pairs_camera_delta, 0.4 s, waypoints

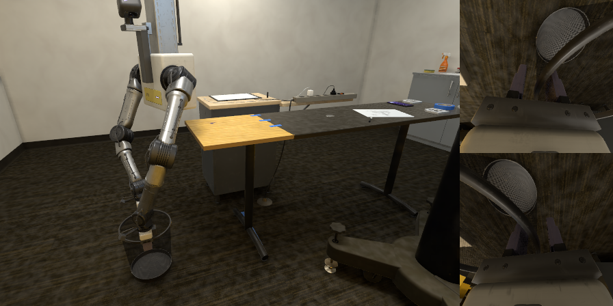R -482 348 1411, 3 95 31, -37 -28 89, 36. L -391 433 1194, -2 90 43, -37 -41 83, 35. Base. Camera 1111, -1 -93 -37

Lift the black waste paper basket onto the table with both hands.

R: position x=+0 y=+0 z=+0 grip=-36 | L: rotation rx=-0.1 ry=+0.0 rz=-0.2 grip=-35 | base forward=+0 left=+0 turn_left=+0.0
